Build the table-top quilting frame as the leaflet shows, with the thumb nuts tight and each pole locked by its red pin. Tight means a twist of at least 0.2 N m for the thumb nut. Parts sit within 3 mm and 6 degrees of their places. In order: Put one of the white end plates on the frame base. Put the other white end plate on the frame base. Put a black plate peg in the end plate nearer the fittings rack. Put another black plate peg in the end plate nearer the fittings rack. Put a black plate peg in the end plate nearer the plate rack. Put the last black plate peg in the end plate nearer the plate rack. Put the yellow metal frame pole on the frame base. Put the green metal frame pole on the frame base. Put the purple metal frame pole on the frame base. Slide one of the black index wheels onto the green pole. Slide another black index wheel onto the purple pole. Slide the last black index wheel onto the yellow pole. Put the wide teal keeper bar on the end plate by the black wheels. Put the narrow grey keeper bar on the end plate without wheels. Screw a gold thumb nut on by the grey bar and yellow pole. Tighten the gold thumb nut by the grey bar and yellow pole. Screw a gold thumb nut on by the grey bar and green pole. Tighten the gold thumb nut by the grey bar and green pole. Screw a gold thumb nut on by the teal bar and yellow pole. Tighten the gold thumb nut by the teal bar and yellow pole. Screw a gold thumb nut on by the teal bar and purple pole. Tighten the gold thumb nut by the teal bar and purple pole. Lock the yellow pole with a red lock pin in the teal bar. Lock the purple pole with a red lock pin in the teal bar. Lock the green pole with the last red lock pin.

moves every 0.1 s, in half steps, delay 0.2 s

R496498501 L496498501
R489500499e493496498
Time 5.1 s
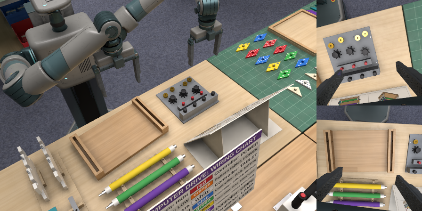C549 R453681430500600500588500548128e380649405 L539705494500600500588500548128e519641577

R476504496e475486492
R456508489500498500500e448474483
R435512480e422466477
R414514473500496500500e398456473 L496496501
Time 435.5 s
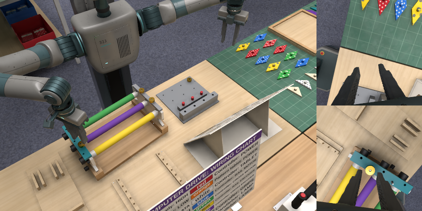C549 R412711395500600500411500546035e332653423 L575712531500600500586500448045e580683606

hold
hold
hold
hold
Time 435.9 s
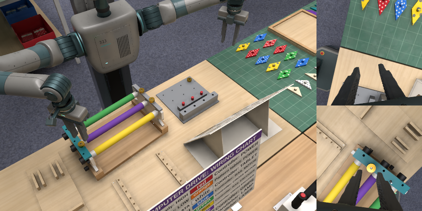C549 R413709395500600500408500538035e333651423 L575712530500600500586500448045e580683606

B500505500
B500517500
R503498503 B500530500
B500537500
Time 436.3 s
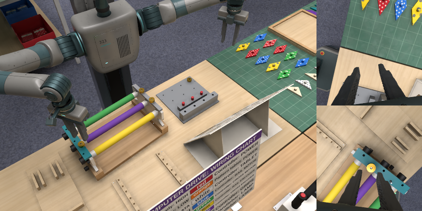C549 R413709395500600500407500538035e334651424 L575711531500600500586500448045e580683606

B500532500
B500518500
R486502495499500498500
hold
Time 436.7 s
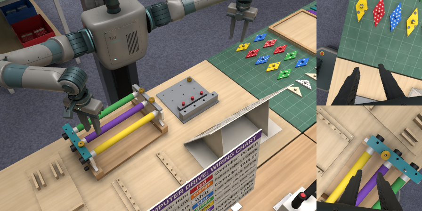C549 R426708403499600500407499538035e345651430 L589712538499600500586501448045e592683613

R489502497
hold
hold
hold
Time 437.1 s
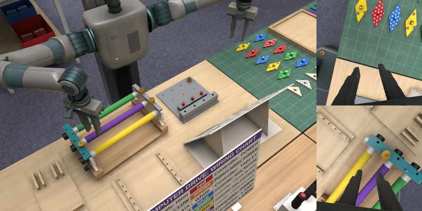C549 R424710402501600500408500538035e345651431 L587711537500600500585500448045e593683613

hold
hold
hold
hold
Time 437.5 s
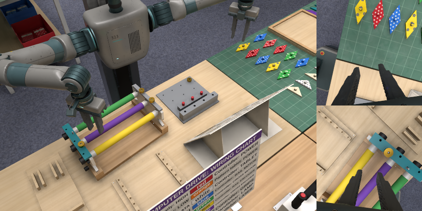C549 R426709403500600500407500538035e346651431 L589712538500600500586500448045e593683613

hold
R507498511500494500500
R516498523500488500500
R531498539500478500500
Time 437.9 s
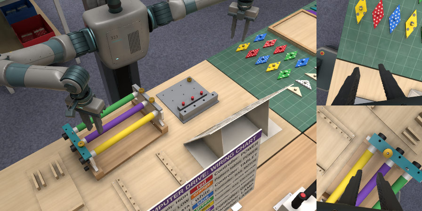C549 R426709403500600500407500538035e346651431 L588712538500600500586500448045e593683613

R543500555500470500500
R552500565500460500500
R558498574500456500500
R561500575500454500500
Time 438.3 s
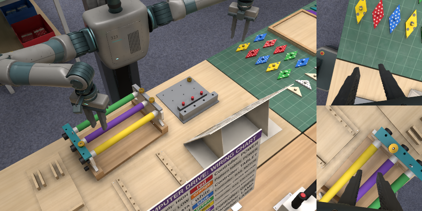C549 R430709408500600500404500528035e349650430 L588712538500600500586500448045e593683613

R564500578500452500500e555480490
R564502578502452499500
R564502580502452499500
R564502580501452498500
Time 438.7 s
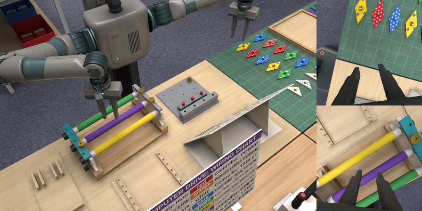C549 R441709420499600499400499503035e356647428 L588712538500600500586500448045e593683613

R562500581501452498500
R562500579501452498500e569482496
R562500579502454499500
R564500578500454500500
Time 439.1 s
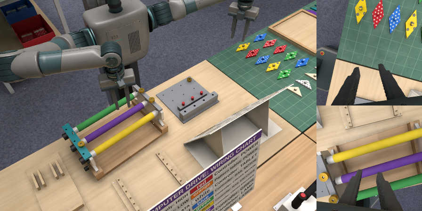C549 R452709433500600499403500475035e367645427 L588712538500600500586500448045e593683613

R562500579500452500500
R562500581502452499500
R562500581501452498500
R562498581501452498500
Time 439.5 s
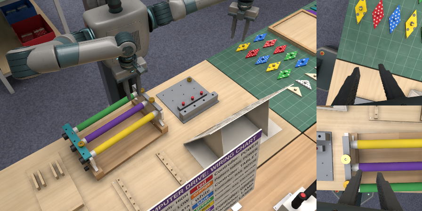C549 R462710446499600499414499450035e380641427 L588712538500600500586500448045e593683613

R560498581500452500500
R562498581500454500500e592490513
R564500580502454499500
R566504578502454499500
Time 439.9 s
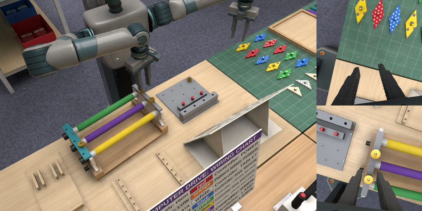C549 R473710459500600500431500428035e394640428 L588712538500600500586500448045e593683613

R565508576501454498500
R567518576499458498500
R568528577499462498500
R570538579500464500500
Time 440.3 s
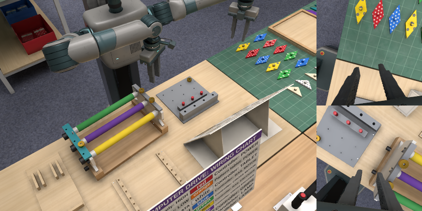C549 R484710472499600500453499412035e411639431 L588712538500600500586500448045e593683613

R572544576502464499500e606524533
R573546576502464499500
R573548576501466498500
R573548576499466498500
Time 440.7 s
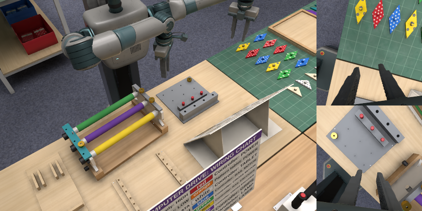C549 R496716485499600500473499404035e428642436 L588712538500600500586500448045e593683613

R573548576499466498500
R574546578499464498500
R573546576501466498500
R568550571501468498500
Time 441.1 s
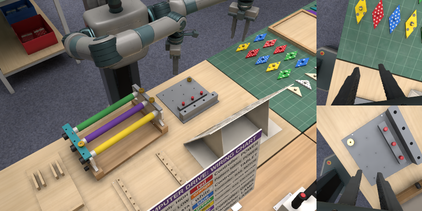C549 R509724497499600500493500400035e445647443 L588712538500600500586500448045e593683613

R562556563501472498500
R550562549499476498500
R537564538499482498500
R523562525
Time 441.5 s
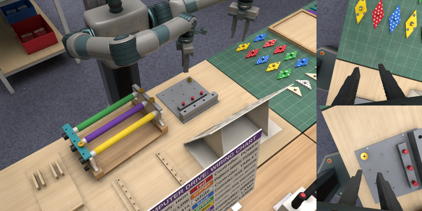C549 R521733509499600500512500401035e460654452 L589712538500600500586500448045e593683613

R514558515499494498500
R508546506
R502534501
R500518500
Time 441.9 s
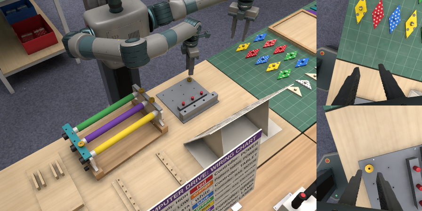C549 R527743514500600500520500402035e467661456 L588712538500600500586500448045e593683613

hold
hold
hold
hold
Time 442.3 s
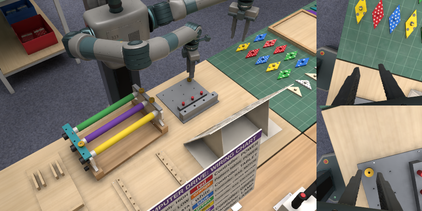C549 R527748515500600500520500402035e468663456 L588712538500600500586500448045e593683613

hold
hold
R498496499
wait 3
R496512501
R494526500500500500503
R492536500
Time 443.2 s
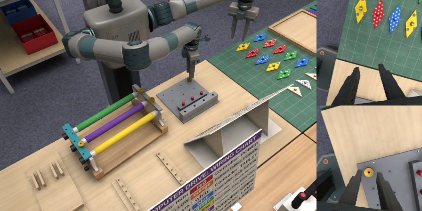C549 R527748514500600500520500402035e468663456 L588712538500600500586500448045e593683613

R494536500500500500496
R496534501
R496530501
R496528501
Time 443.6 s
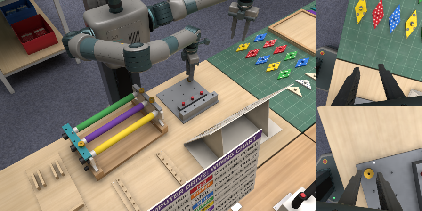C549 R527753514500600500520500402034e468666455 L588712538500600500586500448045e593683613

R496524501
hold
R498508501502500499503
hold
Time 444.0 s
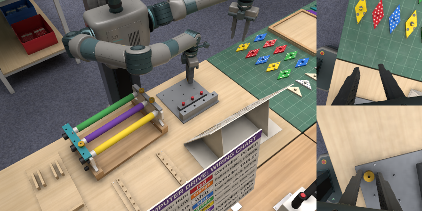C549 R526758514500600500520500402034e469669455 L588712538500600500586500448045e593683613

R498498499500500500497
hold
hold
hold
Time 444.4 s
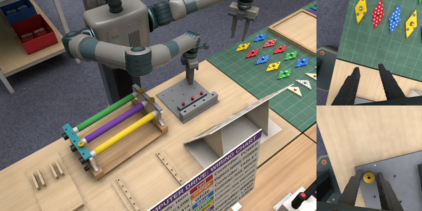C549 R526759514500600500520500402036e469670455 L588712538500600500586500448045e593683613

hold
R497498503499500498467
hold
R498498501
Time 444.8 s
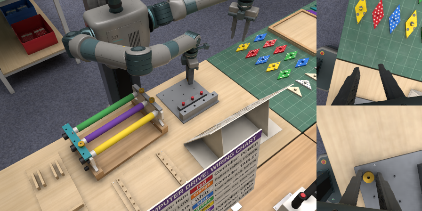C549 R526759514500600500520500402024e469670455 L588712538500600500586500448045e593683613

hold
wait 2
R496488501
R496476501500498500500
R494466500
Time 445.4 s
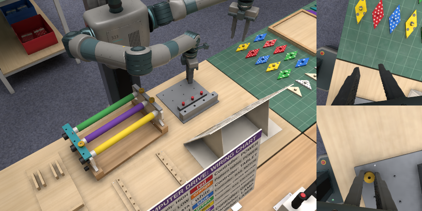C549 R526759514500600500520500402023e469669455 L588712538500600500586500448045e593683613

R492460500500496500500
R489450497500490500500
R485440491500484500500
R479422485501476502500
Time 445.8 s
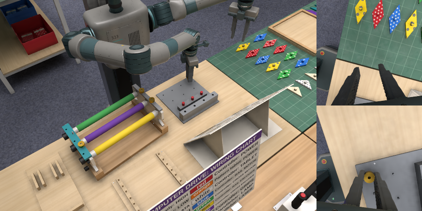C549 R526755514500600500521500402023e468667455 L588712538500600500586500448045e593683613

R473406482501468502500
R469394477500464500500
R464392474500460500500
R463392470500460500500
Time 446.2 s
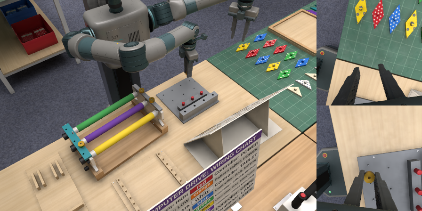C549 R523743512500600500533500406023e464661452 L588712538500600500586500448045e593683613

R461394469501458502500
R458402465501460502500
R452412459501460502500
R437432450498460501500e438478460
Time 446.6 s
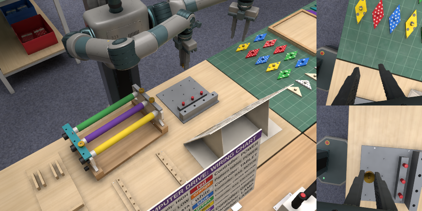C549 R518725507501600500554500416023e456654448 L588712538500600500586500448045e593683613

R423450442498460501500
R413464434500460500500
R410472430501460502500
R409474429501460502500
